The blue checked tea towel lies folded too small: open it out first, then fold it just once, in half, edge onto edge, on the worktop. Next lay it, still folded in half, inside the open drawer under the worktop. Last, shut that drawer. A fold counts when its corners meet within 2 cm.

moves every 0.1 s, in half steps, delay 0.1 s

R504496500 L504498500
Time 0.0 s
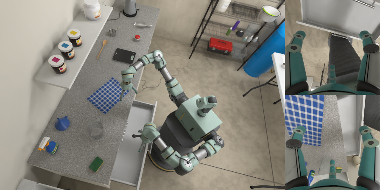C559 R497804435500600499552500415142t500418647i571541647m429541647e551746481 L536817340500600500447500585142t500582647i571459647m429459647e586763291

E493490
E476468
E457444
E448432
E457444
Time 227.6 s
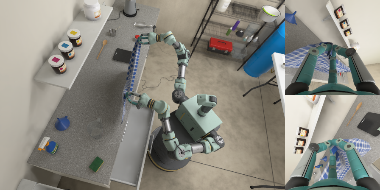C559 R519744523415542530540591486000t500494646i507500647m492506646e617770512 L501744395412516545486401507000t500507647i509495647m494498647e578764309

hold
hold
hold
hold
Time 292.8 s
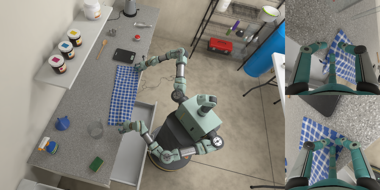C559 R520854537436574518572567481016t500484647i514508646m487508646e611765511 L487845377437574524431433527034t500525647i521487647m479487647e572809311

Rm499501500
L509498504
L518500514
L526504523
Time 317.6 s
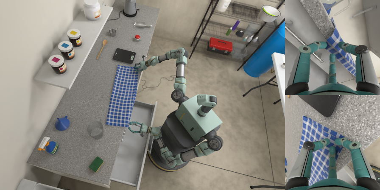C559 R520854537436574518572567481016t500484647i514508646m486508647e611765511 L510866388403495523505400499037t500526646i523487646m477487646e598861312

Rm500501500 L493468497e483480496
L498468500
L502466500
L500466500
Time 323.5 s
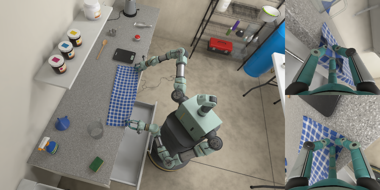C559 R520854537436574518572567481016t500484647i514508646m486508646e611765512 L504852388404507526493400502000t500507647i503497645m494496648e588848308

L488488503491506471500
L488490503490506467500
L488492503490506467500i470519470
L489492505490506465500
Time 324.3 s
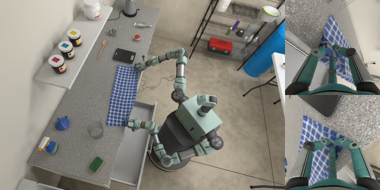C559 R520854537436574518572567481016t500484647i514508646m486508646e611765512 L499852389414542529460409513000t500508648i502497645m493496648e579830307

L496516501494502483500
Rm500500501 L498512500
L494506499
Ri501501501 L486502501500502498500
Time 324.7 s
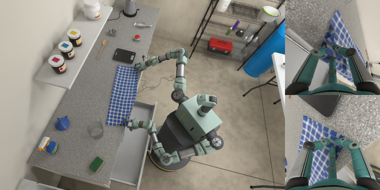C559 R520854537436574518572567481016t500484647i514508646m486508647e611765511 L498855390419551528452414516000t500508648i502497645m493497648e576825309

Rm500501500 L474500502
L462500505499504496500
L456500506
L454500505497504497500
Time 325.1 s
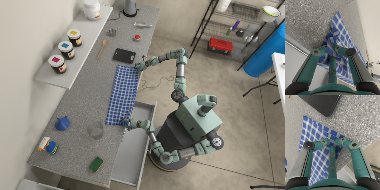C559 R520854537436574518572567481016t500484647i514508647m486508647e611765512 L494855390420552529451414517000t500508648i502497645m493497648e575823311

Ri500500499 L454500505498504499500
L452500505500504498500
L452500505500504498500
L454500505500504498500
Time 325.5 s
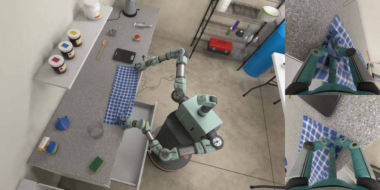C559 R520854537436574518572567481016t500484647i514508646m486508647e611765512 L486855392421553531450415519000t500508648i502497645m493497648e573819315

L468500503
Ri500500501
hold
Rm500501500
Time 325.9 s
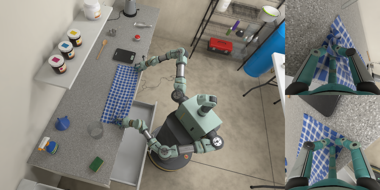C559 R520854537436574518572567481016t500484647i514508646m486508647e611765512 L480855393422554532450416520000t500508648i502497645m493497648e571816319

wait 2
L504486499500500502500
L506470499501500506500
L512454499502498510500
L522446499506496515500
Ri500501500 L536452498507492519500
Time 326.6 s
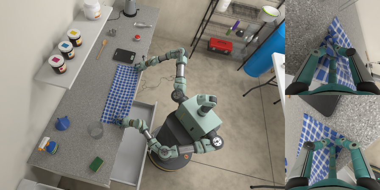C559 R520854537436574518572567481016t500484647i514508647m486508647e611765511 L481852392421552532452414519000t500508648i502497645m493497648e571815318

L548464495507488521500
L552490492506488517500
L547512491505488513500
L537528491504490507500
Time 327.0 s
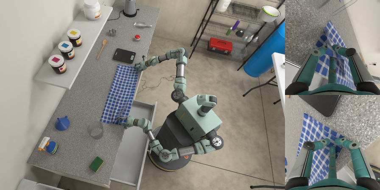C559 R520854537436574518572567481016t500484647i514508647m486508647e611765511 L487845392414542529460409514000t500507648i502497645m493496648e574821314

Ri501501500 L527532494501492504500
L521532495500494502500
L518530496
L514520497500496500500
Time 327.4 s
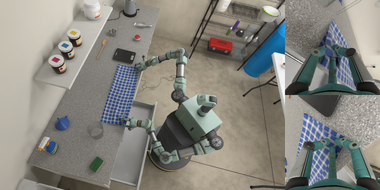C559 R520854537436574518572567481016t500484647i514508646m486508647e611765511 L492851390411539526463408510000t500507647i502497645m493496648e576829313

hold
L504500499
hold
hold
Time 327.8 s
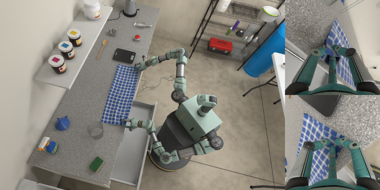C559 R520854537436574518572567481016t500484647i514508646m486508647e611765511 L493853390411539524463408510000t500507647i502497645m493496648e577831313

L506500499501500504500
L510500498502500508500
L512502497503500512500
L510500498503500512500
hold
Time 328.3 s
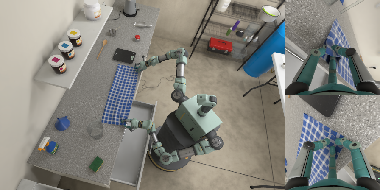C559 R520854537436574518572567481016t500484647i514508646m486508647e611765511 L494854390410536524465407509000t500507647i502497645m493496648e579833312

hold
hold
Ri500500501 L504498499500500502500
hold
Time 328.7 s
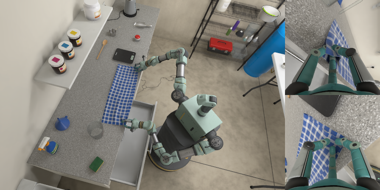C559 R520854537436574518572567481016t500484647i514508646m486508647e611765511 L494854390409533525469405508000t500507647i502497645m493496648e579835312

Rm500502500
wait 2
Rm500501500 L502496500t500476483i476516478m531518473
L502494500t500491493i492506493m513508489
Ri500501500 L502492500t500505498i508497500m496498497
L502492500501500504500t500508499i512495501m493496498
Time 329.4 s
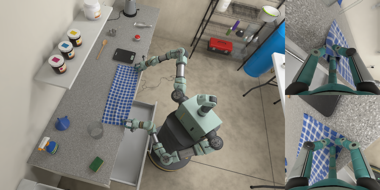C559 R520854537436574518572567481016t500484647i514508647m486508646e611765511 L494854390409532525469405508000t500509647i502497645m493496648e580836312

R502492500 L504492499501500506500t500508500i513495503m493495499
R502486500 L506494499501500506500t500505501m495496501
R498482500i501501499 L514496497501500506500t500501500i503498501m498499501
R497480503i501500499m500499500 L521498495501500506500t500499500
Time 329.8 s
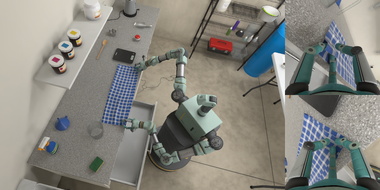C559 R520853537436574518572567481016t500484647i513508647m486509646e611764511 L494853390408530525471405508017t500517647i514492646m486492646e580836312

R491480504 L527498494501500506500i499500500
R489480505i500499500 L529498493501500506500
R488484503 L531496493
R494490501 L533496492
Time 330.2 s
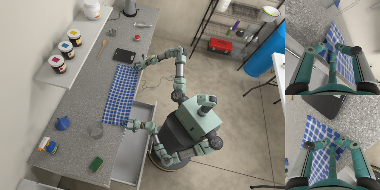C559 R518851538436574518572567481016t500484647i514508646m486508646e606759509 L498853389407527525474404507017t500516647i514492647m486492647e582839310

L535494492500500502500
L535492492
L525494494
L516494496
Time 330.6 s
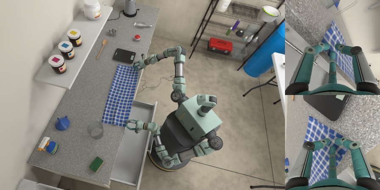C559 R517850538436574518572567481016t500484647i514508646m486508646e603757508 L503853388407526525475403507017t500516647i514492647m486492647e584841308

hold
hold
L502498500
hold
L497494503499500496500
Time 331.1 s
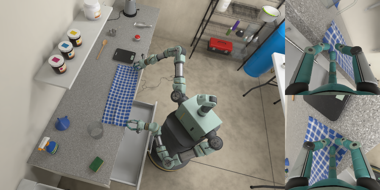C559 R517850538436574518572567481016t500484647i514508646m486508646e603757508 L504853387407525525475403507017t500516647i514492647m486492647e585842307

L485484514496500484500
L469474524494500473500
L461472534490502467500
L455478537490502465500
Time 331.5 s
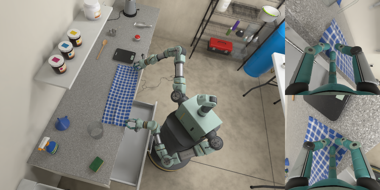C559 R517850538436574518572567481016t500484647i514508646m486508646e603757508 L501851390409534524467406509017t500516647i514492647m486492647e582838309

L455486537490504467500
L455492535491504469500
L455496535493504471500
L460496532494504477500
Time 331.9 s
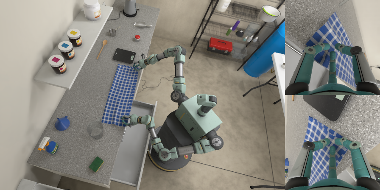C559 R517850538436574518572567481016t500484647i514508646m486508646e603757508 L493850396418552524450415515017t500516647i514492647m486492647e574825318

L474496521496504484500
L490496509
hold
hold
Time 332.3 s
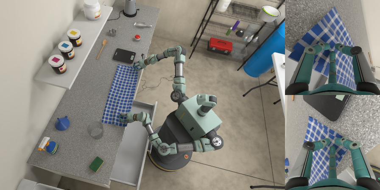C559 R517850538436574518572567481016t500484647i514508646m486508646e603757508 L489850400424560524443420518017t500516647i514492647m486492647e571818325

hold
hold
L502510500
L502522500
L502526500
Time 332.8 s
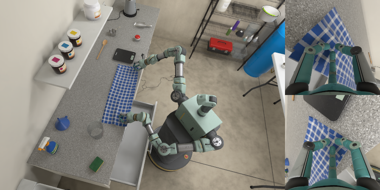C559 R517850538436574518572567481016t500484647i514508646m486508646e603757508 L489850399424560524443420518017t500516647i514492647m486492647e571818325

L504520501
L508510500
L514504497500498502500
L525502494
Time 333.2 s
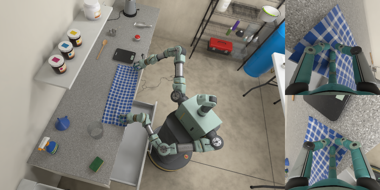C559 R517850538436574518572567481016t500484647i514508646m486508646e603757508 L489854400423560524443420518016t500516647i514493647m486493647e572820326

L535500492500498502500
L541500490501498504500m501498500e510526481
L543498492i500498500m501497500
L543498490501498504500i500497500
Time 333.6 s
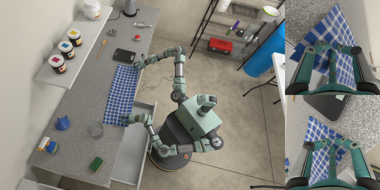C559 R517850538436574518572567481016t500484647i514508646m486508646e603757508 L493854399422559523444419517015t500516647i514494646m486494646e573822323

L541498492m500496500
L531500493i500497501
hold
Lm499497501
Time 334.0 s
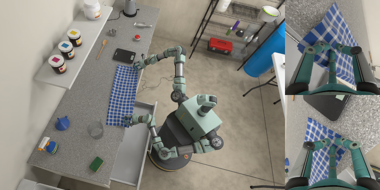C559 R517850538436574518572567481016t500484647i514508646m486508646e603757508 L499854397421557523445418516015t500516647i514493646m487493646e574826319

L504500499500500500500
Li501497501
Lm499496502
Li501496501
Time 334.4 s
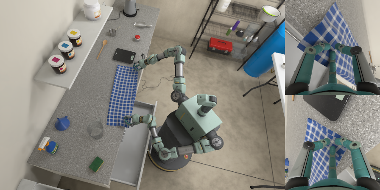C559 R517850538436574518572567481016t500484647i514508646m486508646e603757508 L500854397421557523445418516015t500516647i513493646m487493646e574826319

L504496499500500502500t500505500i506493501m494493502
L509488496502500508500t500511500i513489501m487489501
L517480492504498516500i514489501m486489501
L533484482506498527500i514490501m487490500
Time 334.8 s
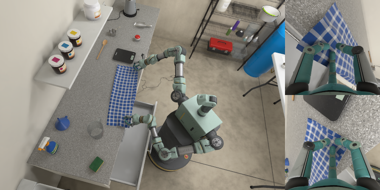C559 R517850538436574518572567481016t500484647i514508646m486508646e603757508 L500854397420556523446417516024t500521647i516490646m484490646e574827319

L548492476510496535500i510494500m491493500
L559502472512496542500i502500500m499500500
L561508471512494544500i497504500m504504500
L551520472513494546500i495505500m505505500
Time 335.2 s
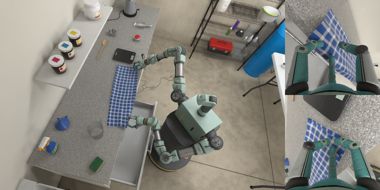C559 R517850538436574518572567481016t500484647i514508646m486508646e603757508 L506852394412540524461408511048t500527647i529481647m471481647e579835313

L537532475511496545500i496504500m504504500
L524546478511496545500i497502500
L514554480510498541500
L507560484508498535500
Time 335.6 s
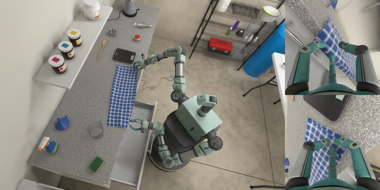C559 R517850538436574518572567481016t500484647i514508646m486508646e603757508 L513856389404515523485401504039t500527647i524486647m476486647e589849308

L502556489506500527500
L501538496504500518500
hold
hold
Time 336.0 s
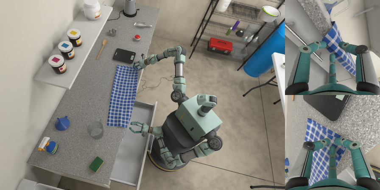C559 R517850538436574518572567481016t500484647i514508646m486508646e603757508 L513865387403497522502400499038t500527647i523486647m477486647e595857309

hold
hold
hold
hold
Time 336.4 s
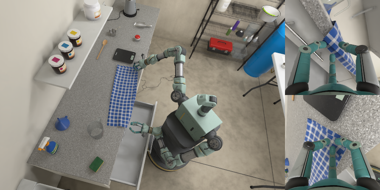C559 R517850538436574518572567481016t500484647i514508646m486508646e603757508 L513866387403496522504400499038t500527647i523486647m477486647e595857309

hold
L492502508
L481508515
L472510521
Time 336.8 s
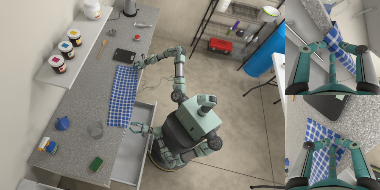C559 R517850538436574518572567481016t500484647i514508646m486508646e603757508 L513866387403496522504400499038t500527647i523486647m477486647e595857309

L472506519
L478494513
L487484507
L496476501
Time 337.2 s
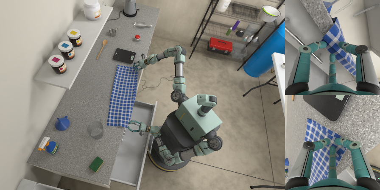C559 R517850538436574518572567481016t500484647i514508646m486508646e603757508 L508867391403496522504400499038t500527647i523486647m477486647e593857314

L504470499
L507468494
L508466492
L508466490
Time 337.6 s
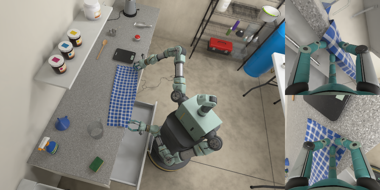C559 R517850538436574518572567481016t500484647i514508646m486508646e603757508 L507864391403496522504400499038t500527647i523486647m477486647e592855314

L507466488
L499470488e489480486
L493474487
L492482492
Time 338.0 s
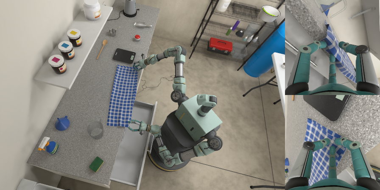C559 R517850538436574518572567481016t500484647i514508646m486508646e603757508 L508858389403496522503400499038t500527647i523486647m477486647e591853311

hold
hold
hold
L502492501
L502490501
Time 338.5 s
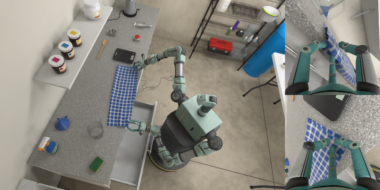C559 R517850538436574518572567481016t500484647i514508646m486508646e603757508 L507857388403496522504400499038t500527647i523486647m477486647e590851310

L499486504
L499486506
L499488504
hold
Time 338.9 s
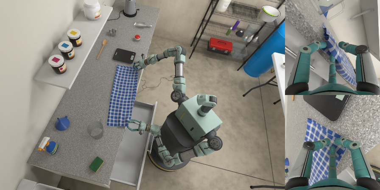C559 R517850538436574518572567481016t500484647i514508646m486508646e603757508 L506855389403496522504400499038t500527647i523486647m477486647e589851310

hold
hold
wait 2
L508494498
L516492496
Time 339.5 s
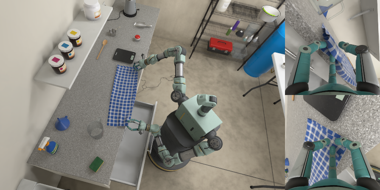C559 R517850538436574518572567481016t500484647i514508646m486508646e603757508 L506855389403496522504400499038t500527647i523486647m477486647e589851311

L519488495
L521488493
L521488493
L521490493
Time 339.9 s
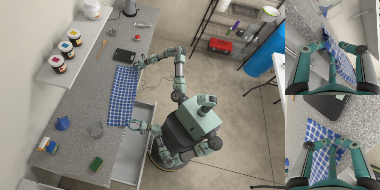C559 R517850538436574518572567481016t500484647i514508646m486508646e603757508 L509853388403496522504400499038t500527647i523486647m477486647e590851309

L515492494
L509494496
hold
hold
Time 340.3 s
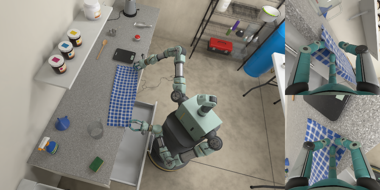C559 R517850538436574518572567481016t500484647i514508646m486508646e603757508 L511853388403496522504400499038t500527647i523486647m477486647e591852308

hold
hold
hold
hold
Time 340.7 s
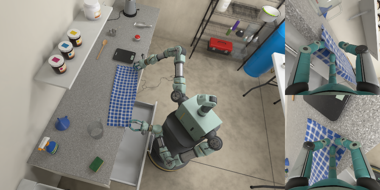C559 R517850538436574518572567481016t500484647i514508646m486508646e603757508 L511853388403496522504400499038t500527647i523486647m477486647e591852308

hold
L498498500
L492500500
L486500501
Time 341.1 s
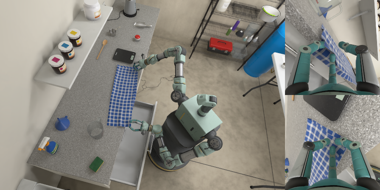C559 R517850538436574518572567481016t500484647i514508646m486508646e603757508 L510853388403496522504400499038t500527647i523486647m477486647e591852308

L484502500
L484502502
L486500501
hold
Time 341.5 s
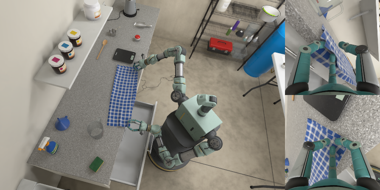C559 R517850538436574518572567481016t500484647i514508646m486508646e603757508 L507853388403496522504400499038t500527647i523486647m477486647e590851309

L496498501
hold
L502498500
hold
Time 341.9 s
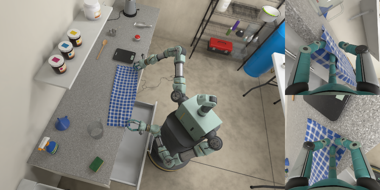C559 R517850538436574518572567481016t500484647i514508646m486508646e603757508 L506854388403496522504400499038t500527647i523486647m477486647e589850310

hold
hold
hold
L500500498t500495500i495503500m505503500
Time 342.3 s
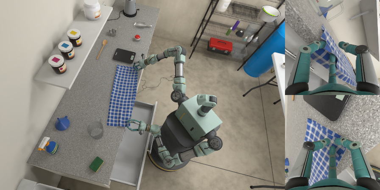C559 R517850538436574518572567481016t500484647i514508646m486508646e603757508 L506854388403496522504400499038t500527647i523486647m477486647e589850310

L495502497
L495504495t500495500i495503500m505503500
L495502497t500495500i495503500m505503500
L499502496t500495500i495503500m505503500
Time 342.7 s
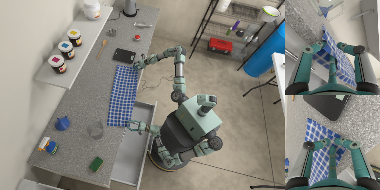C559 R517850538436574518572567481016t500484647i514508646m486508646e603757508 L505854388403496522504400499027t500522647i518489647m482489647e589850310

L499502496t500495500i495503500m505503500
L501502498t500495500i495503500m505503500
L501502498t500495500i495503499m505503499
L501502498t500495500i495503499m505503499
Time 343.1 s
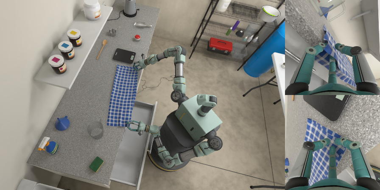C559 R517850538436574518572567481016t500484647i514508646m486508646e603757508 L505855387403496522504400499014t500515647i513493647m488493647e589850309

L501502498t500495500i495503500m505503500
Lt500495500i496502500m504503500
Lt500495500i496502500m504503500
Lt500494500i495503500m505503500
